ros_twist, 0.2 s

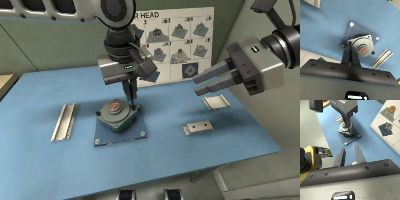R 329 -117 205, 12 76 -64, 99 -16 0, 30. L 357 51 141, 0 0 -100, -37 93 0, 5. Base. Camera 118 -1 390, 66 0 -75, -1 -100 0

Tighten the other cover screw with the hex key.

right_twist: {linear: {x: 0.000, y: 0.000, z: 0.000}, angular: {x: 0.00, y: 0.00, z: 0.00}}
right_gripper: {position: 0.030}
left_twist: {linear: {x: -0.003, y: -0.001, z: 0.000}, angular: {x: 0.00, y: 0.02, z: -1.92}}
left_gripper: {position: 0.000}
cmd_vel: {linear: {x: 0.000, y: 0.000}, angular: {z: 0.00}}
